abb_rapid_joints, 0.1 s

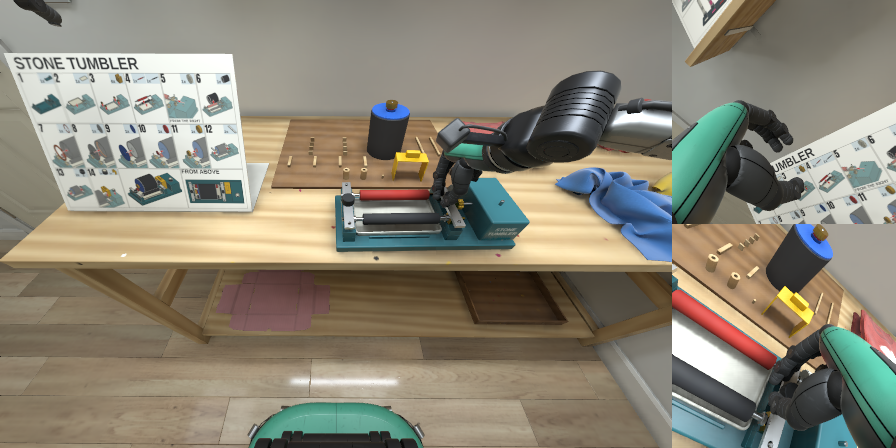R joints 128 69 -109 126 66 -65 61, 524 -204 81, 0 1 -100, 100 4 0, 12, tips 15 31 123, 23 52 124, 9 65 128, -10 40 65, -21 39 59. L joints 145 76 -93 114 64 -73 49, 574 338 352, 48 9 -87, -86 -15 -49, 38, tips 15 -20 125, 24 -73 125, 6 -73 125, -10 -40 66, -21 -39 59. Torso joints 143. Base. Head 0 34. Camera 200 2 375, 65 0 -76, 0 -100 0
T_ROB_R: MoveAbsJ [127.5,68.6,-109.3,125.8,65.9,-65.3,61.4], vmax, fine, tool0;
T_ROB_R: g_MoveTo 12.2;
T_ROB_R: Set_thumb [14.7,31.2,123.1];
T_ROB_R: Set_index [23.1,51.6,124.4];
T_ROB_R: Set_middle [8.8,65.2,128.1];
T_ROB_R: Set_ring [-9.7,39.9,65.2];
T_ROB_R: Set_little [-21.5,39.1,58.8];
T_ROB_L: MoveAbsJ [144.6,75.7,-93.4,114.1,63.5,-73.1,49.0], vmax, fine, tool0;
T_ROB_L: g_MoveTo 38.0;
T_ROB_L: Set_thumb [14.8,-20.3,124.7];
T_ROB_L: Set_index [23.7,-73.4,125.1];
T_ROB_L: Set_middle [6.2,-73.3,125.3];
T_ROB_L: Set_ring [-9.5,-40.2,66.4];
T_ROB_L: Set_little [-21.0,-38.8,59.2];
Set_torso [143.4];
Set_base [0.0,0.0,0.0];
Set_head [0.1,34.4];

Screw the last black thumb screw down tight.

T_ROB_R: MoveAbsJ [128.3,58.8,-110.5,124.1,62.7,-84.3,94.4], vmax, fine, tool0;
T_ROB_R: g_MoveTo 0.0;
T_ROB_R: Set_thumb [16.1,42.1,120.6];
T_ROB_R: Set_index [22.5,47.4,123.1];
T_ROB_R: Set_middle [5.8,49.9,122.4];
T_ROB_R: Set_ring [-9.8,39.9,62.8];
T_ROB_R: Set_little [-20.4,39.1,56.4];
T_ROB_L: MoveAbsJ [144.7,75.3,-93.3,114.3,63.4,-73.5,49.3], vmax, fine, tool0;
T_ROB_L: g_MoveTo 37.9;
T_ROB_L: Set_thumb [14.7,-20.4,124.7];
T_ROB_L: Set_middle [6.2,-73.6,125.3];
T_ROB_L: Set_ring [-9.6,-40.3,66.4];
T_ROB_L: Set_little [-20.8,-38.8,59.2];
